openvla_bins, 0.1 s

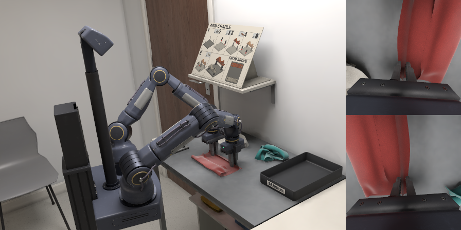R 292 235 1843, 11 93 35, 85 -27 46, 13. L 213 195 1971, 11 93 35, -85 28 -45, 12. Base. Camera 913, -11 -93 -35

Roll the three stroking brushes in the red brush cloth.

127 129 127 128 128 128 22 127 128 127 128 128 128 21 128 128 128
